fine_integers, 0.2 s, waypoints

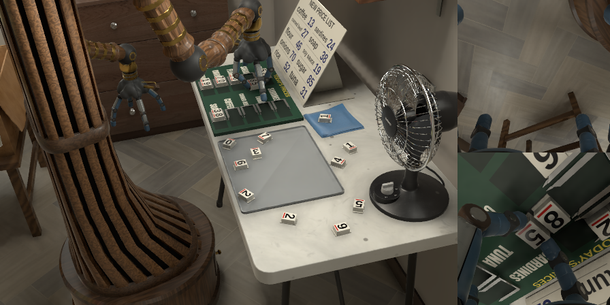R 562 43 779, 0 0 -100, 97 -24 0, 30, tips 0 -25 178, 140 0 160, 0 25 178, -140 0 161. L 198 419 567, 0 0 -100, 0 -100 0, 195, tips 0 110 179, 110 0 179, 0 -110 179, -110 0 179. Base. Camera -242 -1572 1774, 31 75 -58, 90 -44 -8
56175,4267,77905,-24753,-19328,20,2982,0,-2464,17782,14007,10,16048,-14,2478,17767,-14003,-13,16072,19800,41931,56676,-31416,1,33,19540,0,10977,17882,10981,0,17880,0,-10985,17878,-10982,2,17880,0,0,0

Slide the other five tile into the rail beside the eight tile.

56270,4648,77629,-24749,-19331,-2,1498,0,-1146,17071,14015,11,16037,-14,435,16674,-14038,-14,16045,19805,41919,56680,-31404,1,19,19540,0,10979,17881,10985,0,17878,0,-10985,17878,-10984,2,17878,3,7,0
